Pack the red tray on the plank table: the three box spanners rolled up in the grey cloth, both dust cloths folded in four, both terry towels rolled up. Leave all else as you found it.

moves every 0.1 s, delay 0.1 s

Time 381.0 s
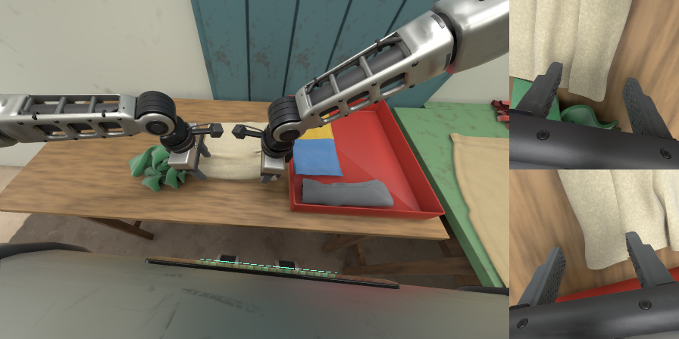C558 R507603315487598516508485598064e570506300 L463603318514598514495515401064e389536288 E505558

R513492485512501499500e505490496 L485493487511499499500
R511493487510501499500e504494497 L487493489510499499500
R506496493506500500500e502497498 L493496493
L498499498502500500500
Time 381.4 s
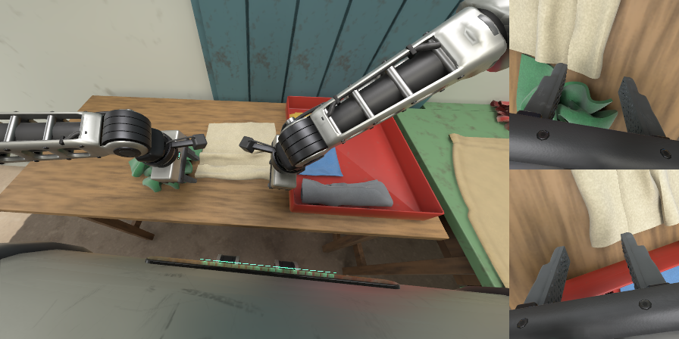C558 R512600309488594531509470595055e573502298 L457600313515594529496530405055e381535278 E505558

hold
hold
R501513507497500498487e498511504 L501513505498500502487
R502525513495500496483e499526507 L502525510496500504483
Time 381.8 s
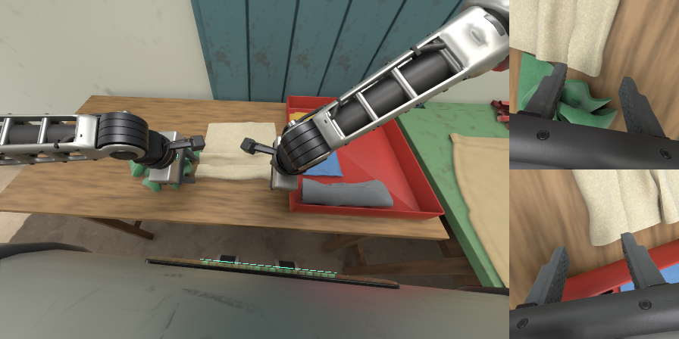C558 R512600309488594532508469595053e574502298 L457601313515594530496531405052e380534277 E505558

R502529512495500497500e500529507 L502529510496500503500
R501523508e502526505 L501524507497500501500
R500516504499500500500e503521503 L500516504
R500512502500500500492e506519501 L500512502500500500492
